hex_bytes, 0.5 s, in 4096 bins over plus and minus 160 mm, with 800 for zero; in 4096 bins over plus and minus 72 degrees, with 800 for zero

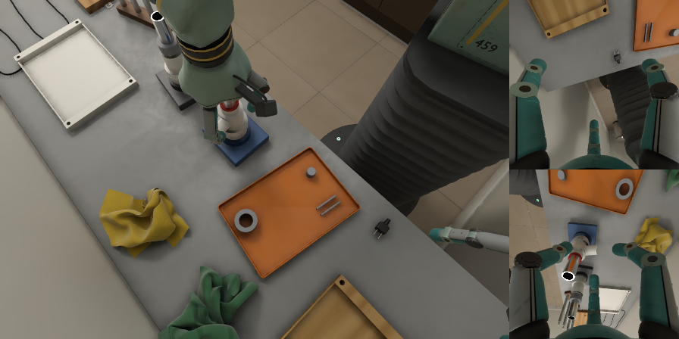R -59 388 242, 1 100 4, -95 2 -30, 66, tips 0 -44 147, 34 20 146, -34 20 147. L 313 391 -6, 0 100 0, -81 0 59, 142, tips 0 82 147, 71 -41 147, -71 -41 147. Base. Camera 1511, -3 94 34, 100 3 0

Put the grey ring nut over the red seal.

AE888FB2A7F380F75688B8007FD80A82581580A7E780F80A800800800800800800000800800800800800800800800800800800800
